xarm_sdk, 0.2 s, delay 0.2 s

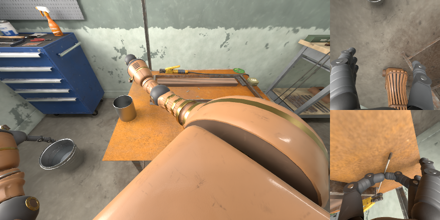R 783 -486 7, 23 -40 -89, 97 21 15, 0, tips 0 -10 128, 23 83 143, 0 6 131, -23 79 144. L 699 237 -6, 0 0 -100, 0 -100 0, 126, tips 0 76 145, 23 -74 147, 0 -74 147, -23 -74 147. Camera 106 -56 513, 47 -48 -74, -71 -70 0
right.set_servo_cartesian([783.4, -486.3, 7.3, 170.1, 25.5, 97.8])
right.set_gripper_position(0)
right.move_thumb(0.0, -10.1, 127.6)
right.move_index(23.0, 83.2, 142.7)
right.move_middle(0.0, 5.6, 131.3)
right.move_ring(-23.0, 79.3, 144.1)
left.set_servo_cartesian([699.0, 236.8, -6.1, -180.0, 0.0, 0.0])
left.set_gripper_position(850)
left.move_thumb(0.0, 75.8, 144.9)
left.move_index(23.0, -74.1, 146.5)
left.move_middle(0.0, -74.1, 146.5)
left.move_ring(-23.0, -74.1, 146.5)

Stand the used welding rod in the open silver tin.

right.set_servo_cartesian([766.6, -455.0, 25.0, 170.8, 25.6, 98.2])
right.move_thumb(0.0, -8.2, 127.7)
right.move_index(23.0, 79.1, 144.9)
right.move_middle(0.0, -2.3, 125.3)
right.move_ring(-23.0, 76.9, 145.3)
left.set_servo_cartesian([699.1, 236.8, -6.2, -180.0, 0.0, 0.0])
